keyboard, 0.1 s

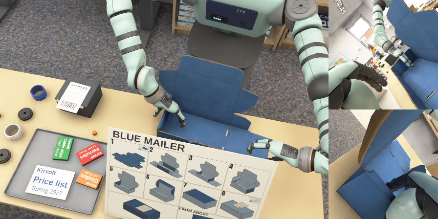R 30 910 549, -4 99 -10, 94 0 -34, 81, tips 13 -11 103, 17 85 105, 4 90 105. L 285 795 366, -38 91 18, 83 42 -37, 49, tips 12 -9 104, 18 -70 105, 4 -70 105. Base. Camera 1717, 1 84 54, 100 -2 0

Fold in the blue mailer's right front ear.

R> w1 B 3 0 0.0
